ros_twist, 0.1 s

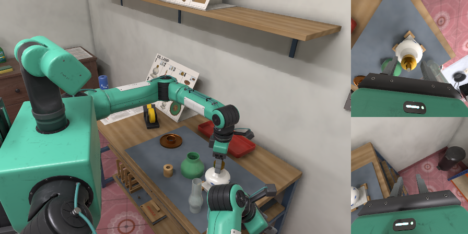R 597 -222 168, 70 4 -71, 5 -100 0, 37. L 571 73 146, 0 1 -100, -51 -86 -1, 65. Camera 220 -636 821, 21 83 -52, 97 -24 1

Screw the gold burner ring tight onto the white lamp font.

right_twist: {linear: {x: 0.000, y: 0.001, z: 0.000}, angular: {x: 0.00, y: 0.00, z: 0.00}}
right_gripper: {position: 0.037}
left_twist: {linear: {x: 0.000, y: 0.001, z: 0.000}, angular: {x: 0.00, y: 0.00, z: 0.00}}
left_gripper: {position: 0.073}
